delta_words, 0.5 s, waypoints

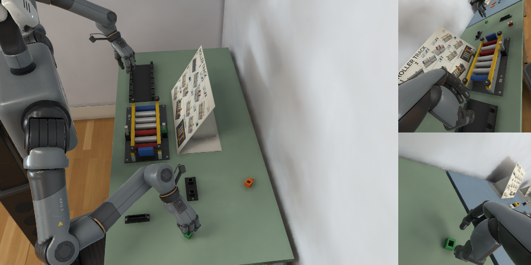R -30 1075 591, 0 100 0, 69 0 -73, 19, tips 16 22 123, 26 71 125, 6 43 75, -13 40 67. L -333 978 1344, 1 100 0, -80 1 60, 24, tips 17 -27 123, 25 -67 125, 6 -67 125, -13 -40 67. Base. Camera 1932, 1 72 69, 100 -1 0

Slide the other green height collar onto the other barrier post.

R down 59 near 4 tipaway 0 open 1t500500500i500500500m500500499r500500500 L right 0 open 1t500501500i500500500r500500500 B500500500
